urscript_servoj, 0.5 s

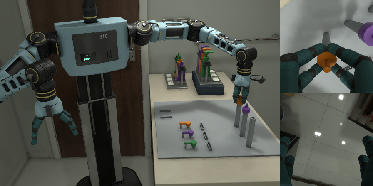R joints 55 45 -44 105 70 -114 -44, 471 -231 247, 0 0 -100, 0 100 0, 112, tips 19 -66 131, 19 66 131, -19 66 131, -19 -66 131. L joints 52 89 -65 77 92 -77 116, 389 602 158, 0 0 -100, 62 -78 0, 2, tips 19 9 129, 19 -9 130, -19 -12 130, -19 13 130. Torso joints 787. Base. Camera 1246 -187 720, -86 29 -43, 34 94 -4
servoj([0.9612, 0.7796, -0.7620, 1.8286, 1.2201, -1.9914, -0.7721]) # right
rq_move(0) # right
set_thumb([0.019, -0.066, 0.131]) # right
set_index([0.019, 0.066, 0.131]) # right
set_middle([-0.019, 0.066, 0.131]) # right
set_ring([-0.019, -0.066, 0.131]) # right
servoj([0.9044, 1.5482, -1.1281, 1.3378, 1.6091, -1.3460, 2.0231]) # left
rq_move(250) # left
set_thumb([0.019, 0.009, 0.129]) # left
set_index([0.019, -0.009, 0.130]) # left
set_middle([-0.019, -0.012, 0.130]) # left
set_ring([-0.019, 0.013, 0.130]) # left
set_torso([0.787])
set_base([0.000, 0.000, 0.0000])

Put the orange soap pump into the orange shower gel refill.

servoj([0.9521, 1.5786, -1.0712, 1.3699, 1.5989, -1.4504, 2.0318]) # left
rq_move(255) # left
set_thumb([0.019, 0.003, 0.126]) # left
set_index([0.019, 0.003, 0.124]) # left
set_middle([-0.019, 0.001, 0.124]) # left
set_ring([-0.019, -0.001, 0.124]) # left
set_base([0.000, 0.000, 0.0001])
